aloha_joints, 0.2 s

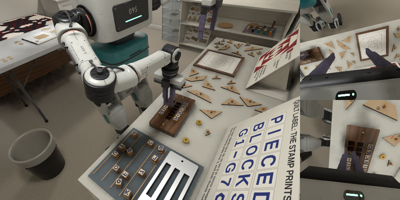R joints 76 23 -92 109 -105 87 -9, 369 -44 827, 0 0 -100, 99 11 0, 18. L joints 104 77 -82 123 -75 107 -132, 339 340 1037, 0 0 -100, 0 100 0, 128. Torso joints 354. Base. Camera 691 -540 1387, -49 56 -67, 77 63 -4
[1.822, 1.350, -1.424, 2.143, -1.304, 1.866, -2.303, 1.00, 1.323, 0.395, -1.611, 1.901, -1.830, 1.517, -0.165, 0.14, 0.354, 0.000, 0.000, 0.000]

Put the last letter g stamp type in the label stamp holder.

[1.822, 1.349, -1.424, 2.143, -1.304, 1.866, -2.302, 1.00, 1.318, 0.396, -1.617, 1.895, -1.836, 1.512, -0.170, 0.10, 0.354, 0.000, 0.000, 0.000]
